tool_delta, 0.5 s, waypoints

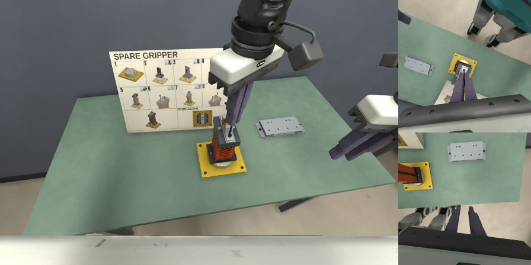R 349 356 192, 0 100 1, 100 0 -6, 24. L 80 296 253, 0 100 0, -79 0 -62, 4. Base. Head 0 54. Camera 1359, 0 81 58, 100 0 0

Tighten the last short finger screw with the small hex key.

R500500500 L502497503500500625496 B500500500 E500499
